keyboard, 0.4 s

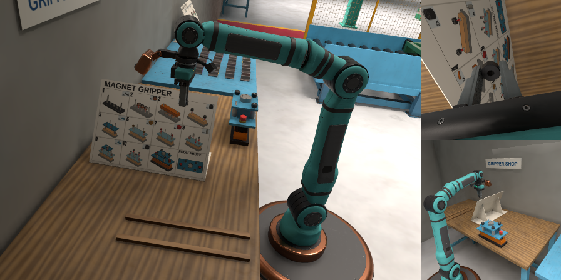R -37 477 1024, 0 100 -1, -15 -1 -99, 26. Base. Camera 745, 6 52 85, 99 -11 0

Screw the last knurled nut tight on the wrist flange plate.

> d59 r22 w73 q14 x10
